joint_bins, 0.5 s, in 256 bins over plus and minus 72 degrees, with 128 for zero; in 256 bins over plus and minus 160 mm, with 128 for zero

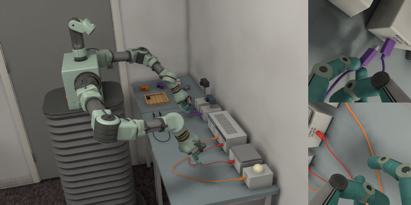R joints 105 85 -118 107 -120 59 9, 480 -499 138, 47 2 -88, -88 -5 -47, 31, tips 0 28 103, 18 11 147, -18 11 146. L joints 80 28 -103 93 -141 63 36, 601 77 50, 42 -21 -88, 79 -38 47, 15, tips 0 -28 101, 9 -2 145, -9 -2 145. Torso joints 387. Base. Camera 123 -1620 1033, 14 88 -46, 98 -19 -7

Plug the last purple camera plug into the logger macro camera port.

128 128 128 128 128 129 128 56 128 128 128 128 128 128 128 128 128 131 116 125 129 139 121 110 0 128 128 128 128 128 128 128 128 128 127 128 128 128
